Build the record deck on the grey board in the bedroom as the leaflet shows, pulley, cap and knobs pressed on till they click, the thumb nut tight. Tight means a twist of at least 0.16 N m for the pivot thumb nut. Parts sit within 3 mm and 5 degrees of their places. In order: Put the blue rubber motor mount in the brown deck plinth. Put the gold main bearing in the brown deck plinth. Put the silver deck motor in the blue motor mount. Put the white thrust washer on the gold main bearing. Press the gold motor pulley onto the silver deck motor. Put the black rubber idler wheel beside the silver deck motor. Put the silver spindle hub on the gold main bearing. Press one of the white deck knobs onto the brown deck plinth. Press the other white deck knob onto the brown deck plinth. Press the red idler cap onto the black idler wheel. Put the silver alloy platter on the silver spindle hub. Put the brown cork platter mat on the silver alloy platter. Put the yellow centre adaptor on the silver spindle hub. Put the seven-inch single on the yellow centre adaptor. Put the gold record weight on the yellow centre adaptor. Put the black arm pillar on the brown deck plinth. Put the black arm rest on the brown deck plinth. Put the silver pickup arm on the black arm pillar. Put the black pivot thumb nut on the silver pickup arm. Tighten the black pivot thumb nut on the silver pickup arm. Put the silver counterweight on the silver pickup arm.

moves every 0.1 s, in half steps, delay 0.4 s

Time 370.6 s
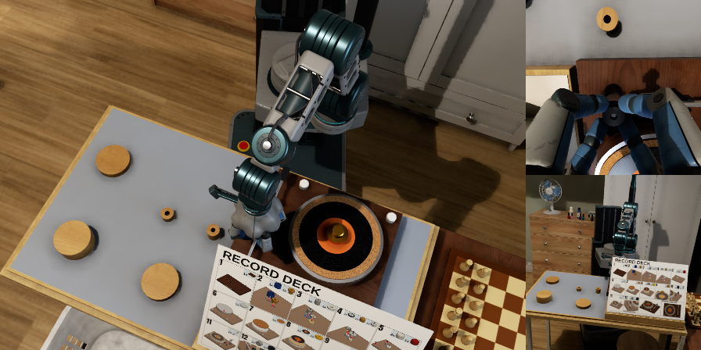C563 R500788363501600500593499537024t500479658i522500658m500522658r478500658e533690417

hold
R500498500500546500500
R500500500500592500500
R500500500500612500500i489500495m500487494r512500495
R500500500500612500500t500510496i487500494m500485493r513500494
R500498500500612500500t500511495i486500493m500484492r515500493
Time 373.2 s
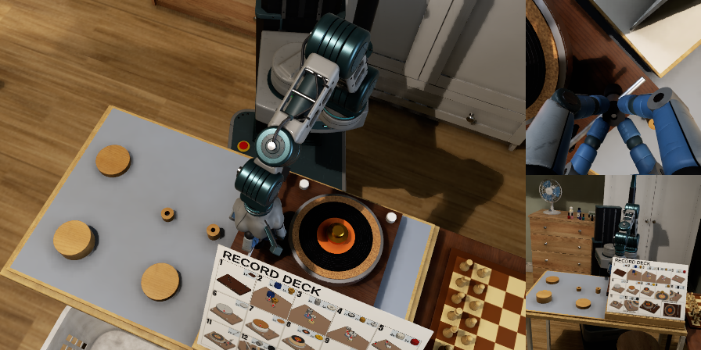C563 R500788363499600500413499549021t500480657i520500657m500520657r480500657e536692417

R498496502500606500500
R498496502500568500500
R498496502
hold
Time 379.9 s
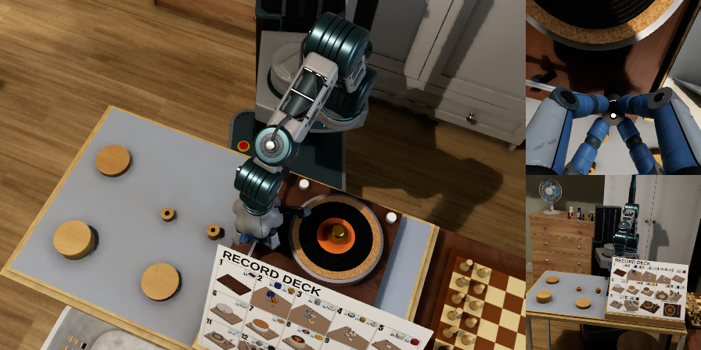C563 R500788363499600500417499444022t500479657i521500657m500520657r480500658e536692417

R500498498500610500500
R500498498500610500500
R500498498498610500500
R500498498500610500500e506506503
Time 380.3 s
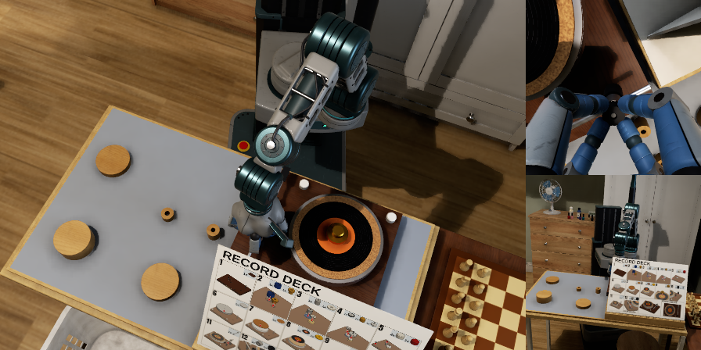C563 R500788363500600500403500523022t500479657i521500657m500520657r480500658e536692417

R500498498500610502500
R500498498500612502500
R498498498500604500500
R498498498500566500500
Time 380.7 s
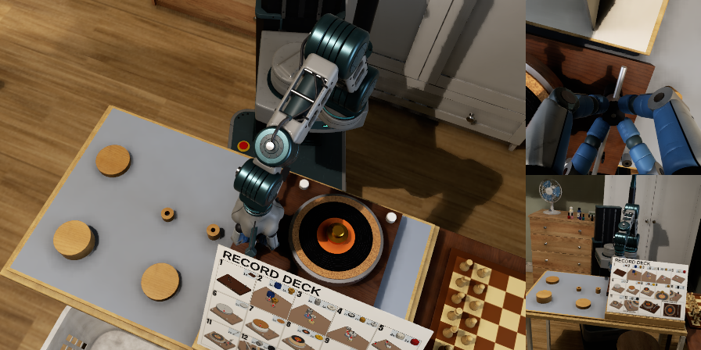C563 R500788363500600500449500586022t500479657i521500657m500520657r480500658e536692417

hold
hold
hold
R498498500t500505498i492500497m500491496r509500496
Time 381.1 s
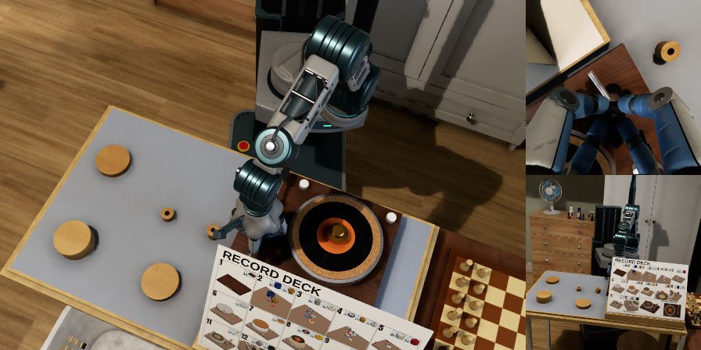C563 R500788363500600501522499598022t500479657i521500657m500520658r480500657e536693417

R498498500498492500500t500499500i501500500m500499500r501500500
R498498500498456500500t500498500i502500500m500502500r498500500
R498500500500416500500t500496500i504500500m500504500r496500500
R498500500500396500500t500496499i504500499m500504499r496500499
R498500500500392500500t500497500
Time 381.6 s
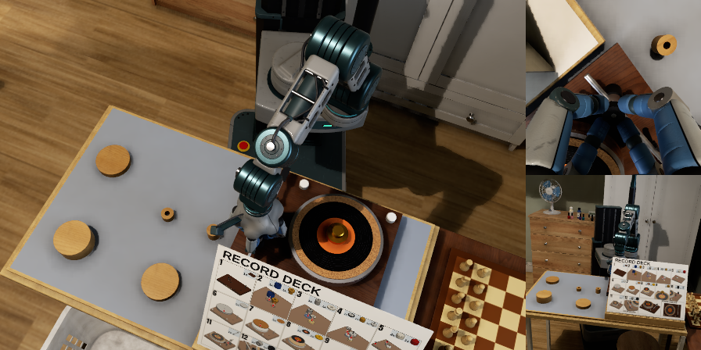C563 R500788363500600501526499597022t500479657i521500657m500520658r480500658e536693417

R500500502500392500500t500499500i501500500
R500500502500392500500t500499500m500502500r497500500e504502503
R500500500500392500500t500499500i500500501r498500500
R500500500500392500500
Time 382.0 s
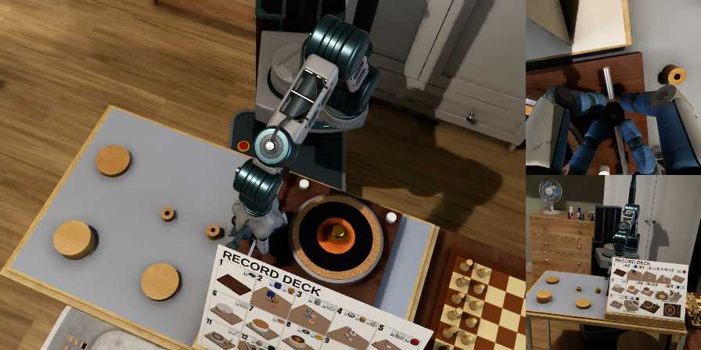C563 R500788363500600500467500594031t500475657i525500657m500524658r476500658e536693417

R498500500500394500500t500499501i501500500
R500500500500394500500
R502500500500392500500
R502500500500392500500
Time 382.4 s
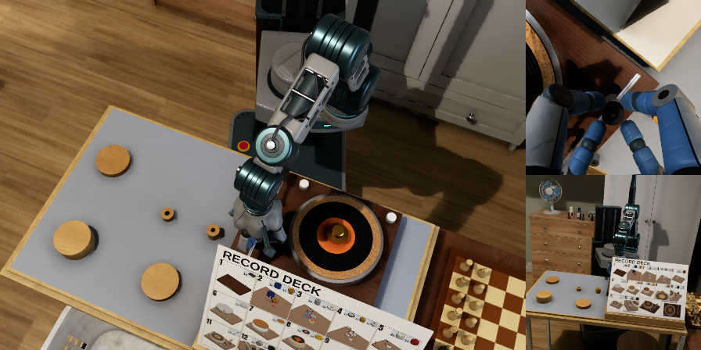C563 R500788363500600500410500543034t500474657i526500657m500526657r473500657e536693417

R500500500500394500500
R498500500500394500500
R500500500502392500500
R500500500500392500500e500502500
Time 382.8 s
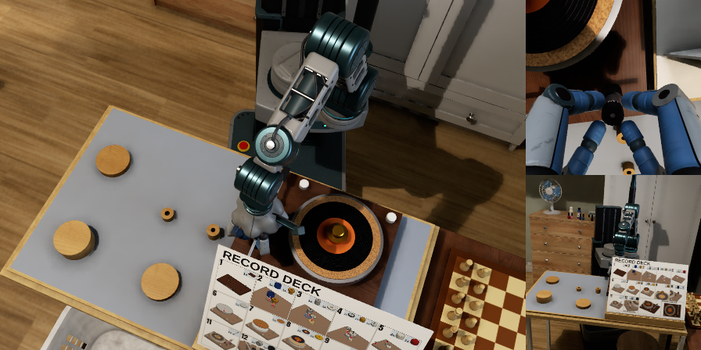C563 R500788363500600499403499475035t500473658i527500657m500527658r473500657e536692417

R500500500500392500500
R500498500500394500500
R500500500500394500500
R500500500500392500500
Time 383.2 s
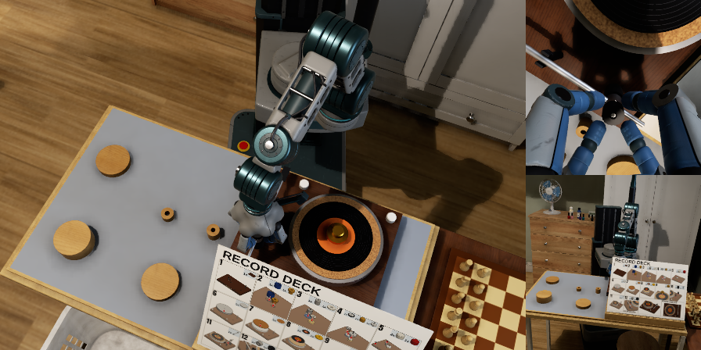C563 R499788363500600500449500414035t500473658i527500657m500527658r473500657e535691417

R500500502500392500500
R500502502500394500500
R500502500500394500500
R502500500500392502500
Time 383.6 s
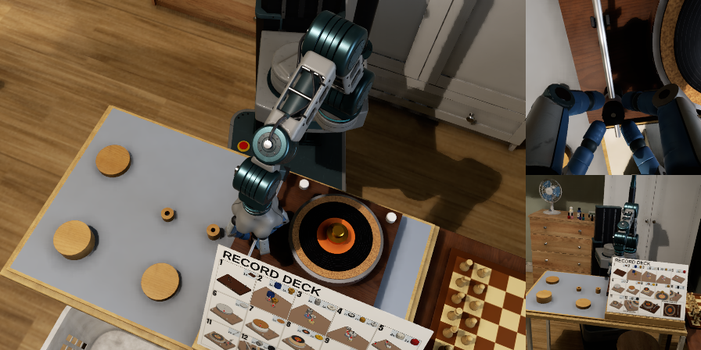C563 R500788363501600499535499406035t500473658i527500657m500527658r473500657e535691417

R500500500500392502500e502502498
R500500500500400500500
R500500500500438500500
R498498500500476500500
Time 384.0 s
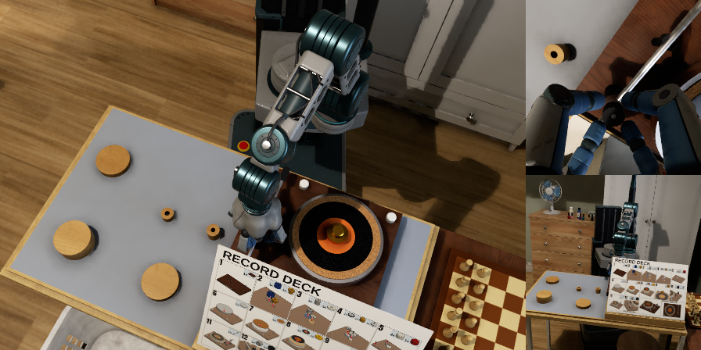C563 R500788363501600500591499459035t500473658i527500657m500527658r473500657e533690417

hold
R500500500t500506500i495500500m500495500r505500500
Ri491500500
Rt500506500i496500500m500495500
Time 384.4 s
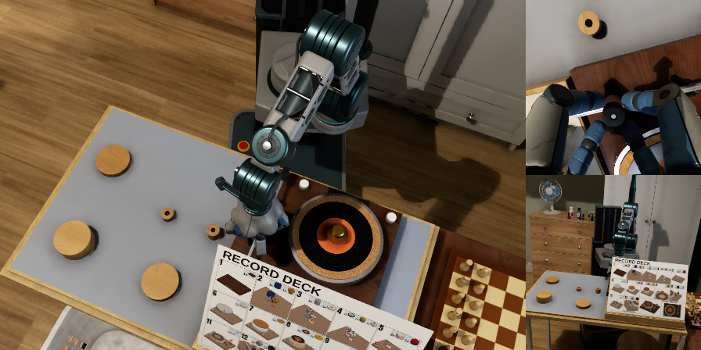C563 R500788363501600500599499515035t500473658i527500657m500527658r473500657e533690417

Rt500506500i496500500m500495500r505500500
Rt500502499i497500499m500497499r503500499
Rt500506497i491500496m500491496r509500496
Rt500508495i487500494m500487493r512500494
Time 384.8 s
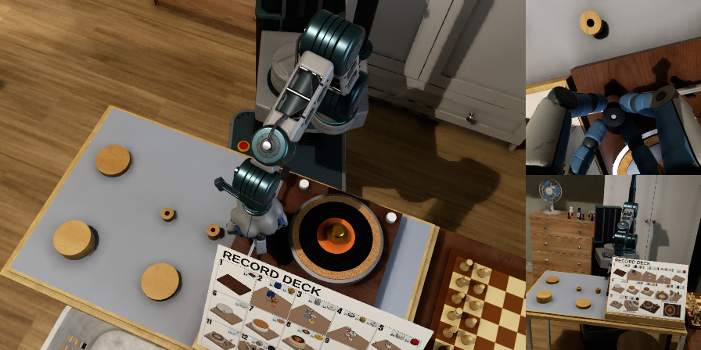C563 R500788363501600500599499516028t500477658i524500657m500524658r476500657e533690417

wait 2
Rt500507497i489500495m500489495
hold
R500498500500508500500
R500498500500546500500
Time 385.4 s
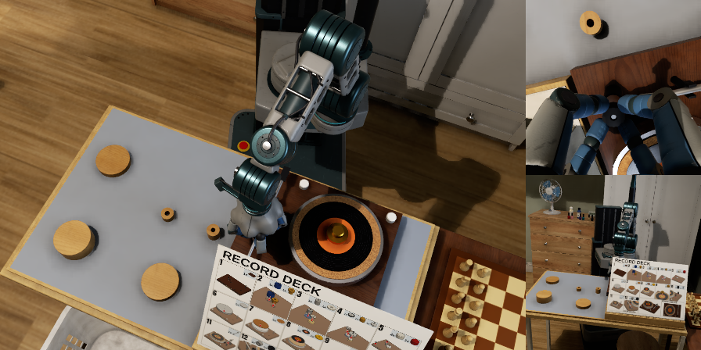C563 R500788363501600500599499516023t500480657i521500657m500522657r479500657e533690417

R500498500500588500500
R500498500500608500500i488500494m500488494
R500498500500612500500t500508496i486500493m500486493r513500493
R500498500500612500500t500510495i485500492m500484492r515500492
R500498500500612500500i484500492r516500492
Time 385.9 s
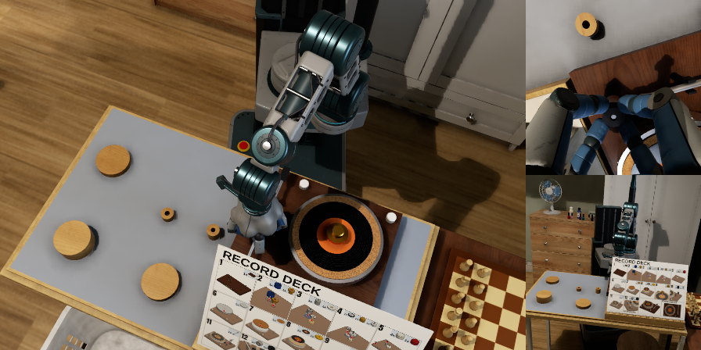C563 R500788363501600500600499502023t500480657i521500657m500522657r479500657e533690417

R500498498500612500500
R498498498500612500500
R498498500500610500500
R498498500500610500500
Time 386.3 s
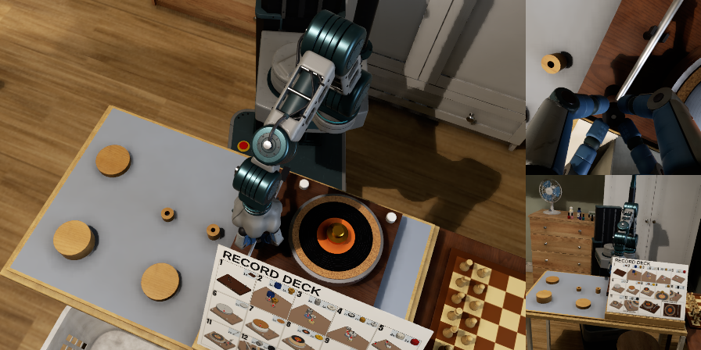C563 R500788363500600500571499429023t500480657i520500657m500521657r479500657e534690417

R498496500500612500500e508508501
R498496500500612500500
R498496500500612500500
R498496500500612500500
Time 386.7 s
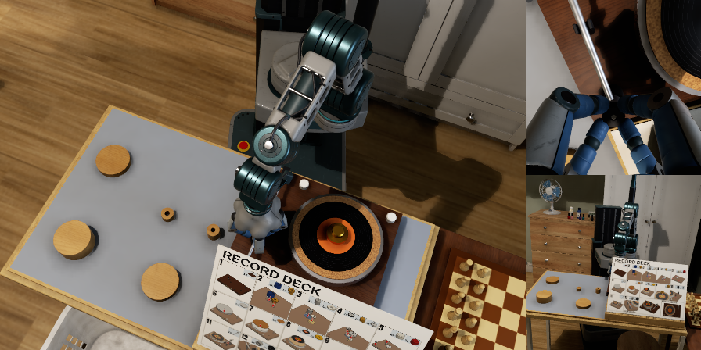C563 R500788363500600500497500400022t500480657i520500657m500521657r479500657e535691417

R498496500500612502500
R498496502500608502500
R498496502498588500500
R498498502498566500500
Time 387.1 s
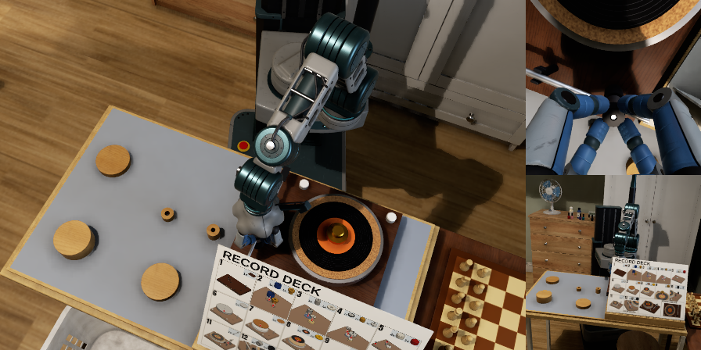C563 R500788363500600500432500427022t500480657i520500657m500521657r479500657e536692417

R500498502500554500500
R500498502500550500500
R500498502500550500500
R500498502500550500500
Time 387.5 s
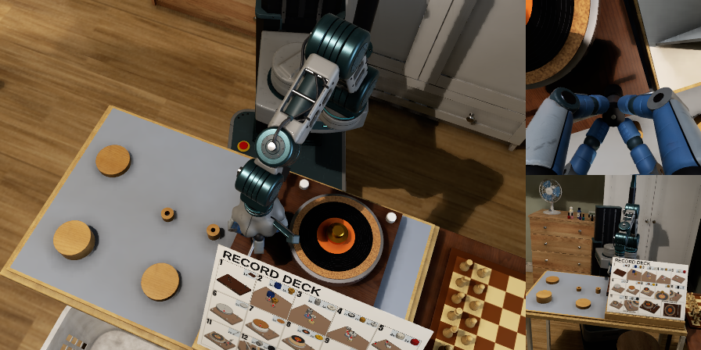C563 R500788363499600500400499497022t500480657i520500657m500521657r479500657e536692417

R498498502500550500500
R500498502500550500500
R500498502500552500500
R500498502500552500500
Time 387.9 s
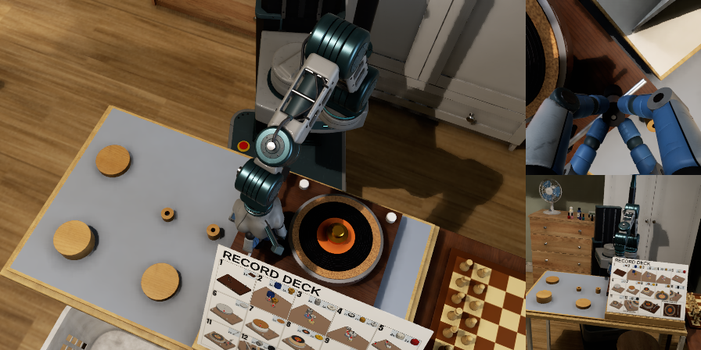C563 R500789363499600500409500541022t500480657i520500657m500521657r479500657e536692417

R500498502500552500500
R500498502500550500500
R500498502500550500500
R500496502500550500500
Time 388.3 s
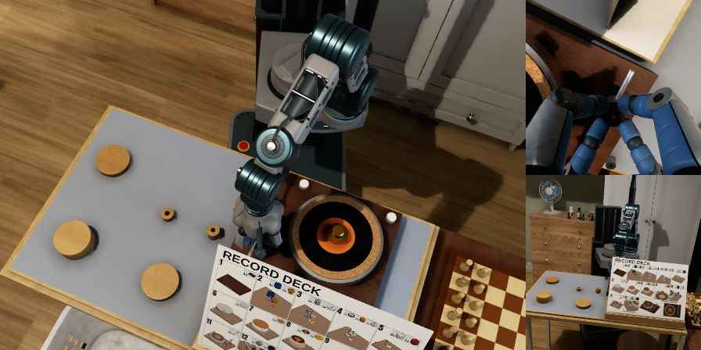C563 R500789363499600500430500571022t500480657i520500657m500521657r479500657e536692417

R500500500500490500500
hold
hold
hold
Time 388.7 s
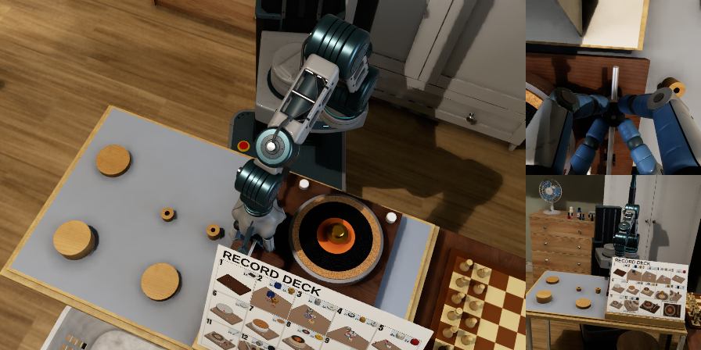C563 R500789363499600500460500592023t500480657i520500657m500521657r479500657e536693417

hold
R500500502500508500500t500511495i481500490m501481490r518500490
R500500502500516500500t500513494i479500489m501479489r521500489
R500500502500514500500m501478489
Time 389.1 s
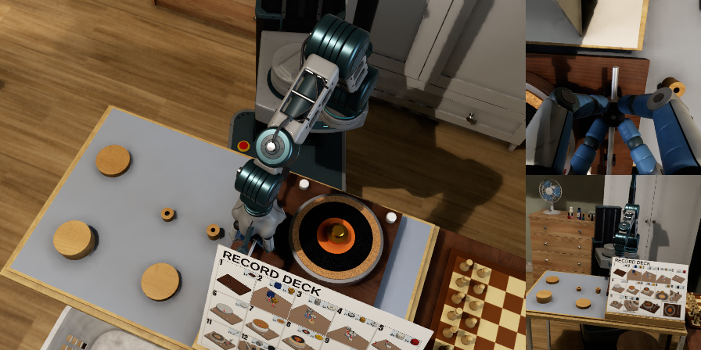C563 R500789363499600500456500590023t500480657i520500657m500521657r479500657e536692417

Ri478500488m501478489
Rm501479489
Rm501479489
R500498500500502500500m501479489
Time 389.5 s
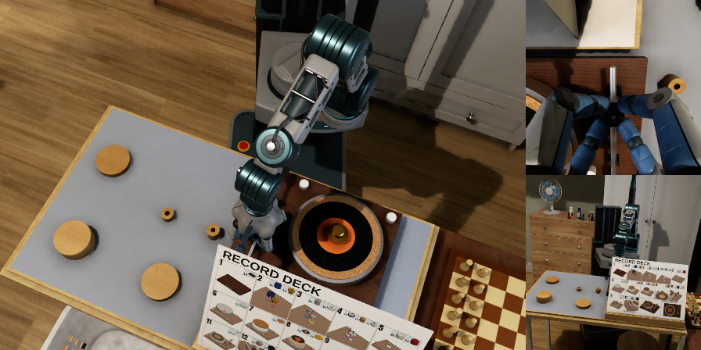C563 R500789363499600500462500592022t500480657i520500657m500521657r479500657e536692417

R500500500500510500500m501479489
R500500500500516500500t500511495i481500490m501482491r518500491
R500500500500514500500t500509497i485500493m501485493r515500493
Rt500509496i484500492m501484492r516500492
Rt500511495i481500490m501482491r518500491
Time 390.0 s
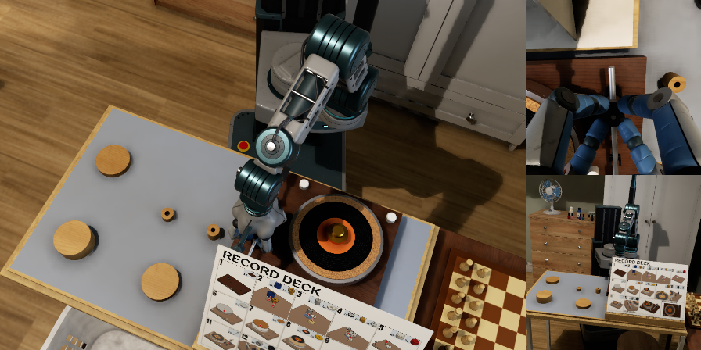C563 R500789363499600500466500594022t500480657i520500657m500521657r479500657e536692417

Rt500512494i479500489m501480489r520500489
Rt500513493i478500488m501479488r521500488
Rm501479488
Rm501479489r521500489
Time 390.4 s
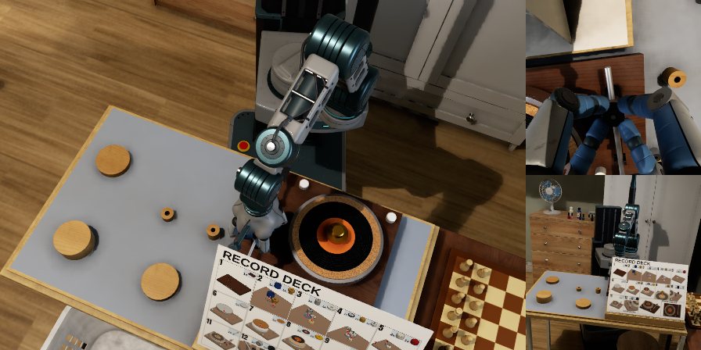C563 R500789363499600500473500596022t500480657i520500657m500521657r479500657e536693417

R502500500m501479489
Rt500512494m501479489
Rm501479489
Rm501479489
Rm501479489
R500500500500506500500m502479489
R502500500500514500500m502479489
R502500500500516500500m502479489
Rm502479489
Rm502479489
Rm502479489
